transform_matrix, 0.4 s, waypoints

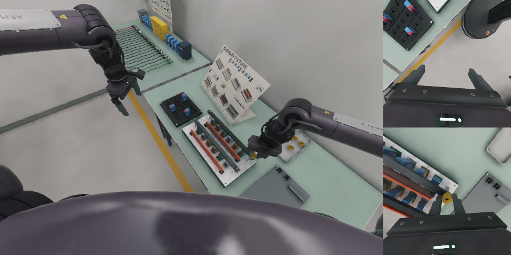R 373 -263 115, 0 0 -100, -24 -97 0, 27. L 508 283 273, 0 -1 -100, -99 16 0, 110. Base. Camera 126 4 698, 54 4 -84, 7 -100 0
right matrix: 0.971 -0.241 0.002 0.373 -0.241 -0.971 -0.004 -0.263 0.003 0.003 -1.000 0.115; gripper: 0.027
left matrix: -0.159 -0.987 -0.004 0.508 -0.987 0.159 -0.006 0.283 0.007 0.003 -1.000 0.273; gripper: 0.110
base: 0.000 0.000 0.000

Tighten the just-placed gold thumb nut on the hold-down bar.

right matrix: 0.970 -0.245 0.007 0.374 -0.245 -0.970 -0.003 -0.262 0.007 0.001 -1.000 0.115; gripper: 0.042
left matrix: -0.159 -0.987 -0.004 0.508 -0.987 0.159 -0.007 0.283 0.007 0.003 -1.000 0.273
